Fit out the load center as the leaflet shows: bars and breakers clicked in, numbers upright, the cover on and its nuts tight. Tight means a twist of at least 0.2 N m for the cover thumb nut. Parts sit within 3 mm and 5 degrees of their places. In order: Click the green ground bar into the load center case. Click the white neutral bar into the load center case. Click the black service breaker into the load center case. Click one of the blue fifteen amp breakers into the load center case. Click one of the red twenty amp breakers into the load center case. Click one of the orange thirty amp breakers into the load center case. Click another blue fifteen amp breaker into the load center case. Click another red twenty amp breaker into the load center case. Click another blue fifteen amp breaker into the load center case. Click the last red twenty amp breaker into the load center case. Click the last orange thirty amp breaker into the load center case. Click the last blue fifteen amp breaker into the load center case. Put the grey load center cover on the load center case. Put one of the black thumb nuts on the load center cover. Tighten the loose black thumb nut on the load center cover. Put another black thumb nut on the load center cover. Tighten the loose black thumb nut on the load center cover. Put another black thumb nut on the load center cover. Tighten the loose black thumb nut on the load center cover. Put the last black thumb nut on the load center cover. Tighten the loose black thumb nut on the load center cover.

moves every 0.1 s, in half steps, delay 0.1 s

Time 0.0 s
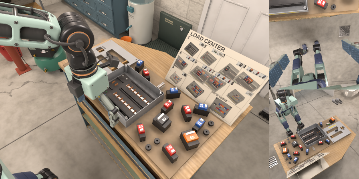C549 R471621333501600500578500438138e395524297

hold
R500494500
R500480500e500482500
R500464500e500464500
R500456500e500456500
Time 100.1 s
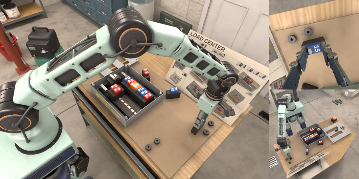C549 R572674357500600500429500429037e498559345

hold
hold
R500482500
R500458500
R500426500e481464488
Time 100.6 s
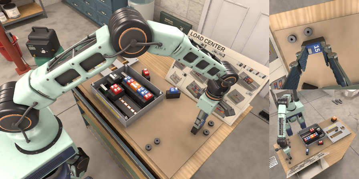C549 R572672357500600500429500429037e497557345

R496406503500496500500
R479404510500478500500
R458420521500456500500
R433450531500432500500
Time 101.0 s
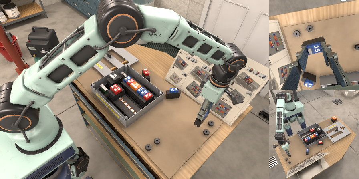C549 R569653358501600500438501422037e489545343

R413478539499412502500
R405496542499404502500
R402498543501402503500
R403498541501402503500
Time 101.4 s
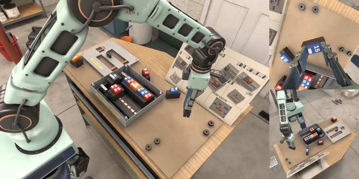C549 R550648367501600500500500400037e477533341

R405498542499402502500
R404500544499402502500
R402500543501402503500
R403498541501402503500
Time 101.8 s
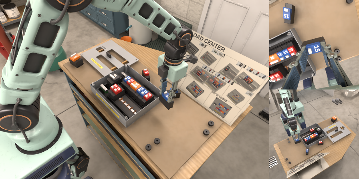C549 R532648375501600500561499421037e470527339

R405498542501402503500
R405500542499402502500
R405500542499402502500e477486493
R405498542501402503500
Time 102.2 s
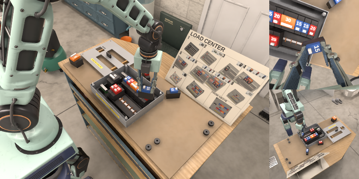C549 R511648384501600500599499484037e462522338

R408500541501406503500
R412506541501418503500
R425514534501436503500
R449528521501460503500
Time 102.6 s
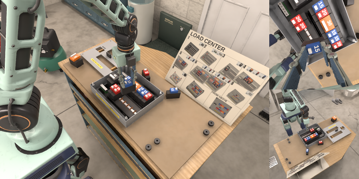C549 R490649393501600500586500551037e457520338

R475534510500482500500
R494522504
hold
hold
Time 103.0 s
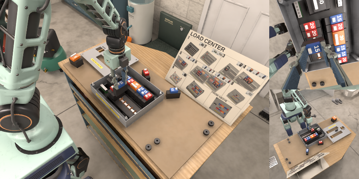C549 R483655397500600499575500566037e459522341

hold
R500514500
R498530499503502499500
R500544500
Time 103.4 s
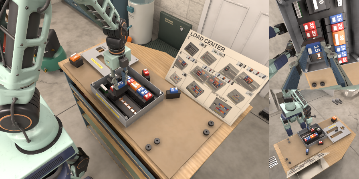C549 R483657396500600500575500566037e461523342

R500548500503500499500
R499546502
R497536501
R498530499
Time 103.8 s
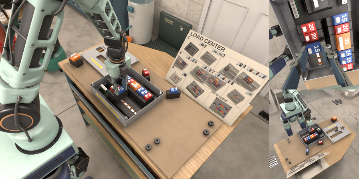C549 R483666397501600501575499566037e465526346

R498526499
R500522500
R500518500
R501518498
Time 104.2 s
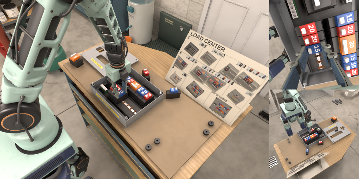C549 R483671397501600501575498566037e468529350

hold
hold
R501508498
R501500498
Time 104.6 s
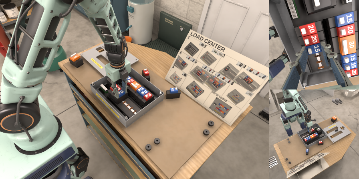C549 R483671397501600501575498566037e468529350

R501498498
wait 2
R501502498
R501506498500500500515
R501506498500500500512
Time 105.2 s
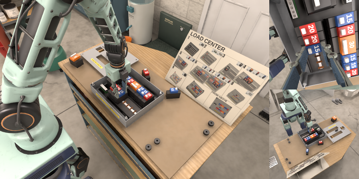C549 R483671397501600501575498566037e468529350

hold
hold
hold
hold
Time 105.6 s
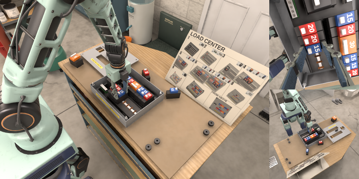C549 R483672397501600501575499566049e468529350

hold
R499480502
R503458504500504500505
R513442515500518500500
R523444530500536500500
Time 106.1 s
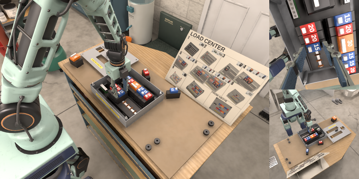C549 R484666397501600501577498563052e464526346

R531466540499552502500
R536488545499560502500
R537498547500564500500
R535500547500566500500
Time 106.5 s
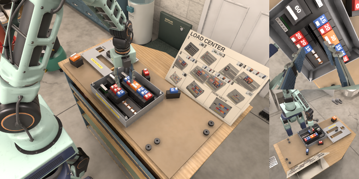C549 R491659406500600501596499528054e464527351

R536500545500566500500
R538502546500564500500
R538502546500564500500
R537500547500564500500
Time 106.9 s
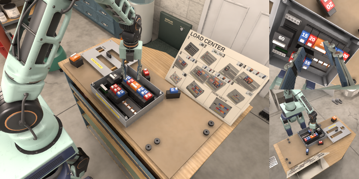C549 R498659416500600500598500478054e467533360

R537500547501566498500
R538500546501566498500
R536500545500564500500
R536502545500564500500
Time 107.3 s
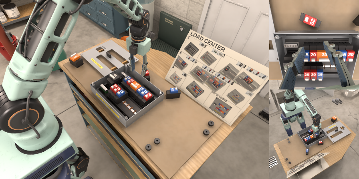C549 R507659426500600500575500434054e468539368

R537506547499566497500e510538538
R535510547499562497500e511540537
R528522534500544500500e511538532
R515532519502522501500
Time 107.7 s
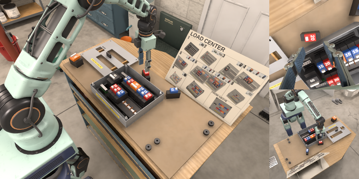C549 R513660435500600499541499409054e470545375

R505524507501508498500
R501508503
hold
hold
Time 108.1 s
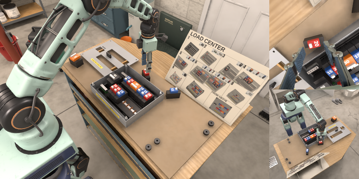C549 R515665438500600499532500405054e471550378

R501500498
hold
R500508500
R500522500
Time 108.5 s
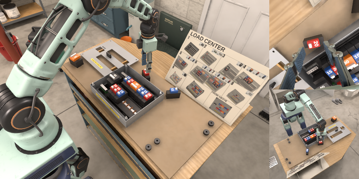C549 R515665438500600500532500405054e471550378

R500536500
R500542500
R500536500502500501492
R500520500
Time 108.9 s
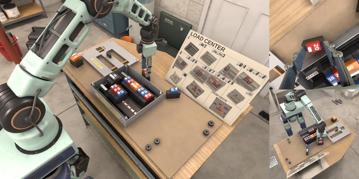C549 R515673438500600500532500405054e473554380

R501506498500500500471
R500502500
hold
hold
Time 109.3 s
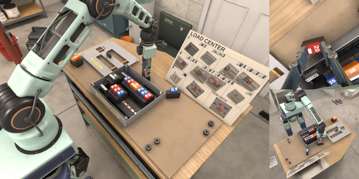C549 R516674438500600500532500405037e473554380

R500482500
R500456500
R502424501
R499406497500496500500
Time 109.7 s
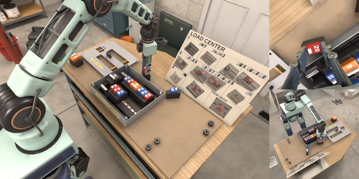C549 R516665438500600500532500405037e471550378

R493408487500478500500
R484426474500458500500
R475452461500444500500
R471476450500438500500
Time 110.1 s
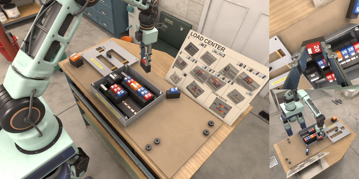C549 R513650434500600501552500414037e468541372

R469492446499436502500
R469498446499434502500
R469498446499436502500
R467498445499436502500
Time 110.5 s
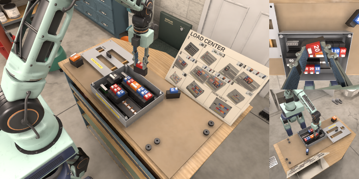C549 R506649422500600501586500449037e465532361

R467498445499436502500
R469500446500434500500
R468500448500434500500
R469498446499436502500
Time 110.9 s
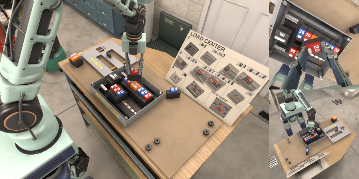C549 R499649410501600501600499497037e462526352

R467498445499436502500
R467500445499436502500
R467506445500436500500
R470514449500440500500
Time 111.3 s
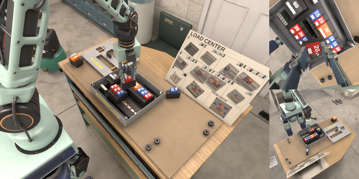C549 R492649398500600501589499545037e458521343

R478526464499460502500
R487534480499482502500
R496524494497494501500
hold
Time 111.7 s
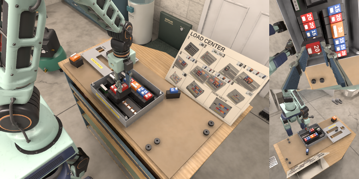C549 R488655391500600500575500566037e457520339

hold
hold
R499514502503500499500
R496530503
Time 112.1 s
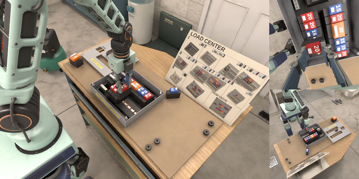C549 R488656391500600500575500566037e459521340

R497544501501500498500
R500550500499500497500
R499546502
R497538501
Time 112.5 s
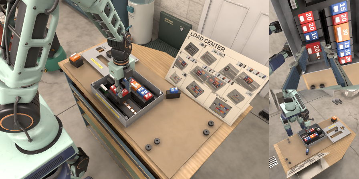C549 R488666392501600500575499566037e464525346

R497530501501502498500
R499526502
R500520500
R500518500
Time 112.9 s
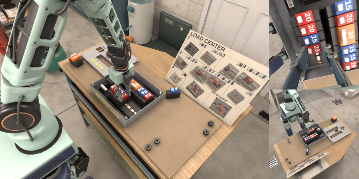C549 R487672392502600500575498566037e466527349

R500516500
hold
hold
R500506500
R500498500
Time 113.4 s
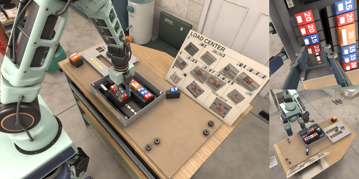C549 R487672392502600500575498566037e466528349

hold
R500496500
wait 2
R500500500
R500504500500500500514
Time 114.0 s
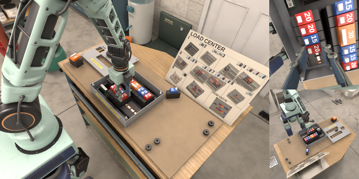C549 R487672392502600500575498566037e466528349

R500504500500500500512
hold
hold
hold
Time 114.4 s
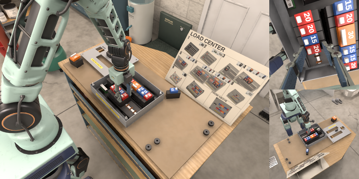C549 R488672392502600500575498566051e467528349

R500502500
hold
hold
hold
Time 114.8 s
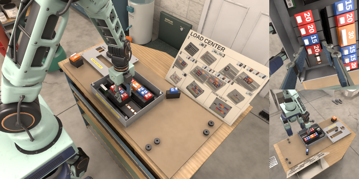C549 R487672392502600500575499566049e467528349

hold
R500480500
R496456503500500500505e479478470
R481440520501508498500
R462442539500516500500
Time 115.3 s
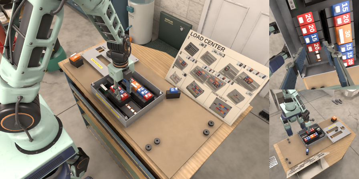C549 R486664393502600501577498564054e462524345

R443466561500528500500
R430490572500538500500
R423500578501544503500
R422500580501546503500
